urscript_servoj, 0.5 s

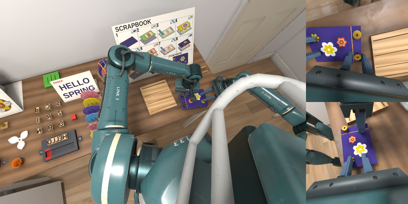R joints 61 50 -76 98 -73 68 109, 417 -127 895, -19 60 -78, 95 31 1, 28. L joints 93 11 -110 93 -87 70 83, 418 -10 893, 0 -1 -100, -3 100 -1, 28. Torso joints 416. Base. Camera 74 141 1596, 37 1 -93, 12 -99 4
servoj([1.0679, 0.8777, -1.3242, 1.7137, -1.2689, 1.1802, 1.9072]) # right
rq_move(191) # right
servoj([1.6247, 0.1871, -1.9231, 1.6250, -1.5268, 1.2192, 1.4447]) # left
rq_move(191) # left
set_torso([0.416])
set_base([0.000, 0.000, 0.0000])

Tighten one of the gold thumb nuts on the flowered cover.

servoj([1.0660, 0.8737, -1.3311, 1.7131, -1.2794, 1.1778, 1.9135]) # right
servoj([1.6493, 0.1742, -1.9483, 1.6240, -1.5009, 1.2026, 2.6081]) # left
set_torso([0.414])
